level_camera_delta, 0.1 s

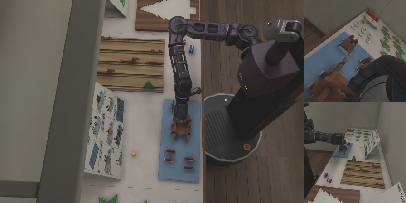R 155 1382 459, 1 100 -4, -7 -4 -100, 5, tips 13 31 104, 20 48 105, 5 48 105, -9 34 52, -18 34 47. Base. Camera 1485, 0 93 37, 100 0 0

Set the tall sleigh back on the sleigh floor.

R500503500500500500495t501506498i499497499m500497499r500501499l500500499 B500500500
